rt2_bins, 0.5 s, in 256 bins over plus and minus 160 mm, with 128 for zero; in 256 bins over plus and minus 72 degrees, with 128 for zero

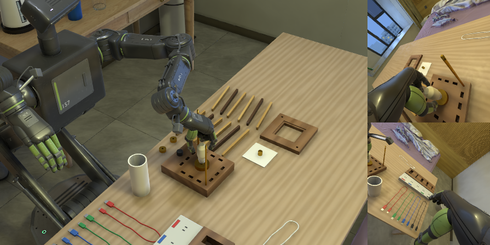R 368 -327 306, 0 0 -100, 100 0 0, 96, tips 15 -12 123, 21 106 124, 4 106 125, -13 107 122, -28 104 102. L 568 86 117, 0 0 -100, -68 -73 0, 26, tips 15 -18 124, 15 -75 125, 7 -43 74, -10 -41 64, -22 -40 57. Base. Camera 1195 -809 1128, -47 61 -64, 80 59 -3

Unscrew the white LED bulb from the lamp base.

0 128 128 128 128 128 128 0 128 128 128 128 128 128 128 128 128 128 128 128 128 128 128 128 128 127 128 128 51 186 128 128 128 128 128 128 128 128 128 128 129 130 128 128 129 128 128 128
